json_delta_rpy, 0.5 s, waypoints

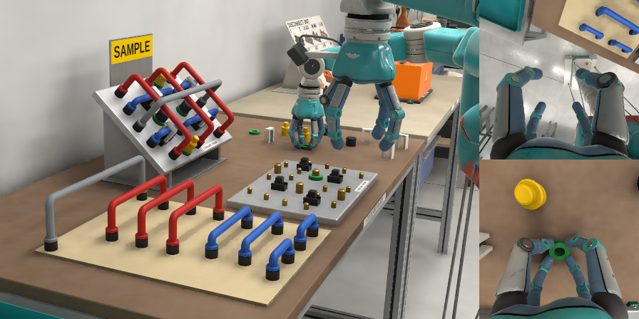R 393 -605 6, 0 -1 -100, -39 92 0, 28, tips 0 -20 123, 21 0 123, 0 21 123, -20 0 123. L 398 299 255, 0 -1 -100, 71 -71 0, 70, tips 0 42 123, 41 0 123, 0 -41 123, -41 0 123. Base. Camera 543 1217 477, 1 -96 -27, -100 -2 3

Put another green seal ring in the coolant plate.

{"right": {"position": {"x": -0.1, "y": 0.5, "z": 15.8}, "rotation": {"roll": 0.5, "pitch": 0.0, "yaw": -0.5}, "grip": 0.08, "thumb": {"thumb_x": 0.0, "thumb_y": 10.2, "thumb_z": -4.1}, "index": {"index_x": -13.7, "index_y": 0.0, "index_z": -6.3}, "middle": {"middle_x": 0.0, "middle_y": -14.5, "middle_z": -6.3}, "ring": {"ring_x": 13.7, "ring_y": 0.0, "ring_z": -6.3}}, "left": {"position": {"x": 0.0, "y": -0.1, "z": 0.1}, "rotation": {"roll": 0.1, "pitch": -0.1, "yaw": -0.9}, "thumb": {"thumb_x": 0.0, "thumb_y": -0.5, "thumb_z": 0.3}, "index": {"index_x": 1.2, "index_y": 0.0, "index_z": -0.1}, "middle": {"middle_x": 0.0, "middle_y": -1.2, "middle_z": -0.1}, "ring": {"ring_x": -1.2, "ring_y": 0.0, "ring_z": -0.1}}}
